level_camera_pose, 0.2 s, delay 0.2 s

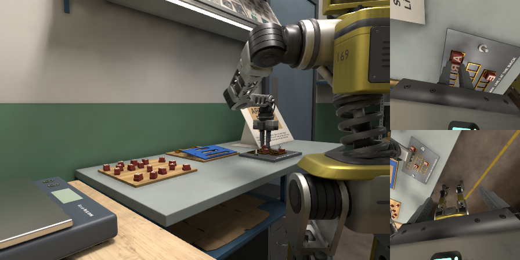R 556 -147 985, 0 100 0, 100 0 -4, 110. L 335 186 1165, 0 100 1, 65 1 -76, 19. Base. Camera 227, 0 9 100, 100 2 0
R639463496500600500600500496110 L584546541500600501565501424019 B500500500

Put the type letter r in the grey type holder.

L584548541500600500565501424010
